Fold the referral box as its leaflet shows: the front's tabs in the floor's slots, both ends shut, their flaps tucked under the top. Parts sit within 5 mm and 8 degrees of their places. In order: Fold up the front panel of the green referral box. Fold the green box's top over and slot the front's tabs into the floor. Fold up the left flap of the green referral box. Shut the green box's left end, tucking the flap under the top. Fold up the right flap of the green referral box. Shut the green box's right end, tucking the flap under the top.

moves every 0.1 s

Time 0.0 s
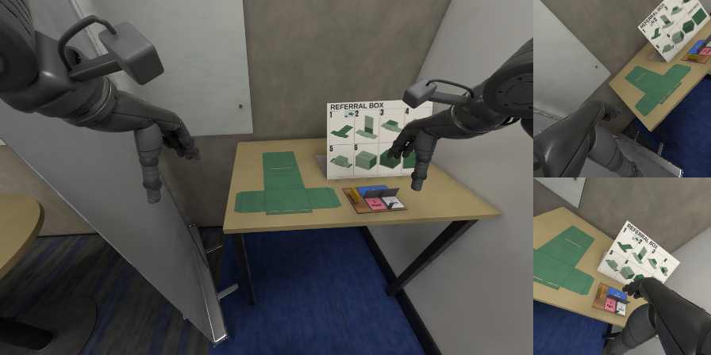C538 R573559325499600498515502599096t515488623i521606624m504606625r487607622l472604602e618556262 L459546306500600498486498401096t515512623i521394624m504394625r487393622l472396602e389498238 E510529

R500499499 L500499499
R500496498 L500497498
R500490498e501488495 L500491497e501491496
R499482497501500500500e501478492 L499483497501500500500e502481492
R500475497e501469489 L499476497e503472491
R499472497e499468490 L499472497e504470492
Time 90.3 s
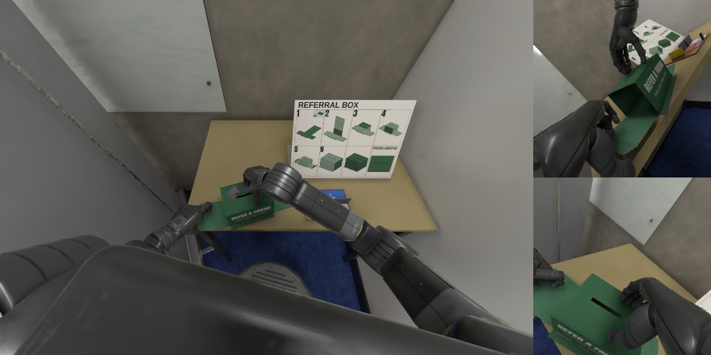C556 R487628319483598495463499593057t515511625i521583625m504583626r487584622l472586609e571612271 L447648304524590537457544421029t516483607i516423607m506457574r490460566l479461559e391590202 E514555

Rt500498500 L506466517498502497500
L511468517498501497500e505512506
L517472516499501497500e510519506
L519477513499501498500e515523505
L514485509
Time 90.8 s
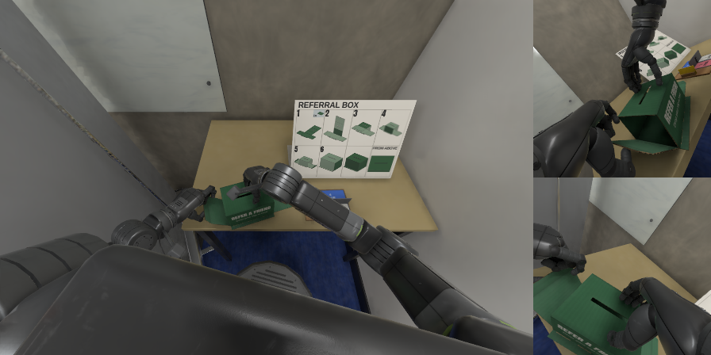C556 R487628319483598495463499593057t515511625i521583625m504583625r487584622l472586609e571612270 L453634311529589535458544421029t516483607i516423607m506457574r490460566l479461559e393596205 E514555

hold
Rm500506501 L502499502
Rt499498500 Lt501500499
hold
L500501499497500499500t501501500i500499500
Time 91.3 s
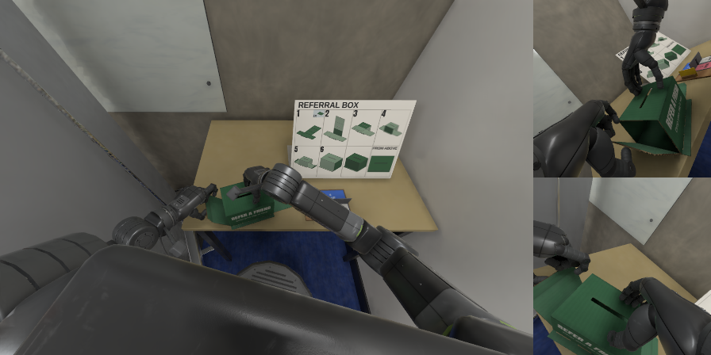C556 R487628319483598495463499593057t515511624i521583625m504583625r487584622l472586609e571612270 L454634312529589534458544421029t516483607i516423607m506457574r490460566l479461559e394598206 E514555

L497503495492499497500t500502500
L494504492487499496500t499503501i499498501
L492504490485499495500t499503501
L487506490487497499500t499507507i499495507
L480511492491493505500t499504506
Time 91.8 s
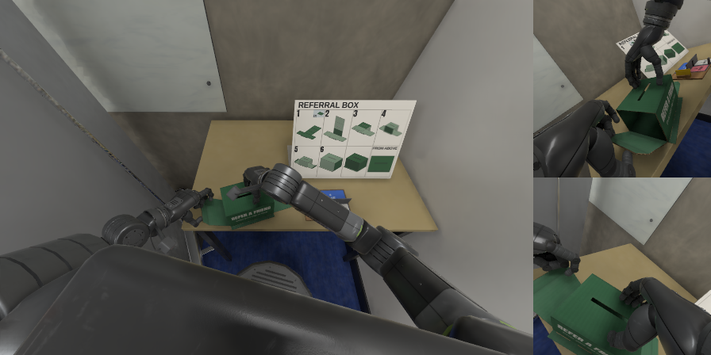C556 R487628319483598495463499593057t515511624i521583625m504583625r487584622l472586609e571612270 L449637306532593518462530412037t515489611i515418612m506457574r490460566l479461559e390593207 E514555

Rm500506501 L477517495494492512500t500503506i500496506
L481523497496495515500t500501504i500497505
L490526499498501514500
L502526500501507509500
L509522501500509508500t500501501
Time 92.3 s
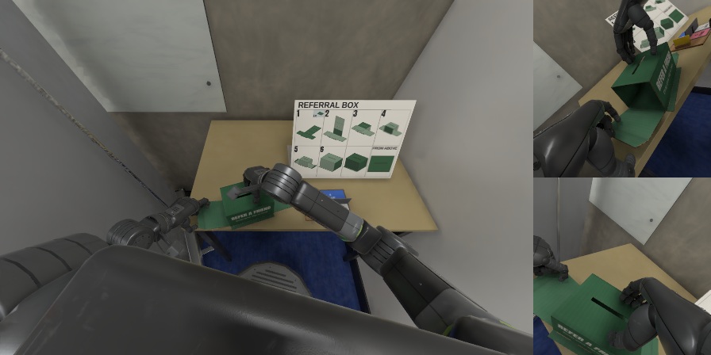C556 R487628319483598495463499593057t515511624i521583625m504583625r487584622l472586609e571612270 L443648304514598515458520411041t515491617i515414618m506457574r490460566l479461559e394596204 E514555

L512516503495507509500
L510508504490503511500
Rm500505501 L506502504488500511500
L503499503487499511500
L502498503487500510500
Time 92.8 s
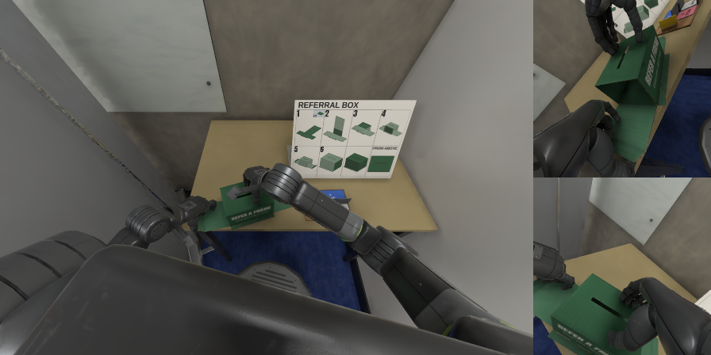C556 R487628319483598495463499593057t515511624i521583625m504584625r487584622l472586609e571612270 L445651305498600499453498412042t515492617i515414618m506457574r490460566l479461559e395605215 E514555

L502499503488499510500
Rm499504501 L502501504489498511500t500499500i500501500
L502503504491494510500
L502505505493491508500
L502506506496487504500
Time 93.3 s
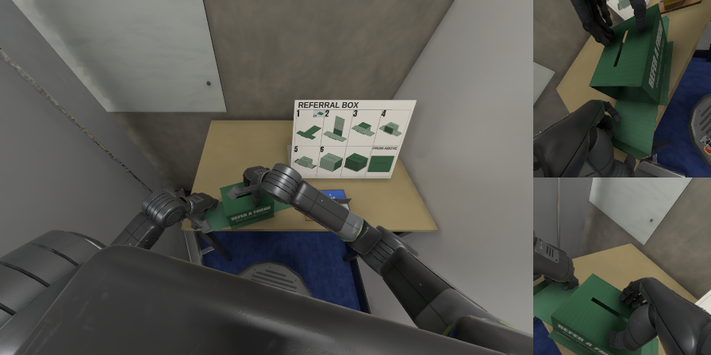C556 R487628319483598495463499593057t515511624i521583625m504584625r487584622l472586609e571612270 L445652305485598484462480410042t514493617i515416618m506457574r490460566l479461559e397612228 E514555

Rm500504501 L503506507499483500500
L506505506502484497500
L508505506504488495500t502498500i500497501
R503513500t500497500 L509505505507495493500i500495501
Rm500503501 L509505503511500491500t503498500i500493502
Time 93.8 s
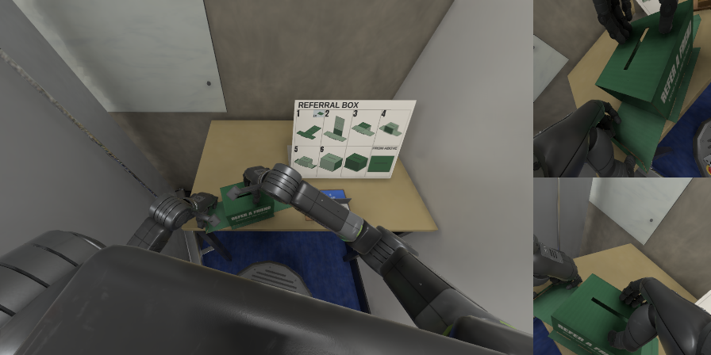C556 R487628319483598495463499593057t515511624i521583625m504584625r487584622l472586609e571612270 L448653308495599489478488403041t514493617i515418618m506457574r490460566l479461559e405617225 E514555

L507504501512501491500i500493501
L504502500512499491500i500493501
L500499499511496491500
L494494496511494490500i500501500
L491490494511493488500t503498500i500503499
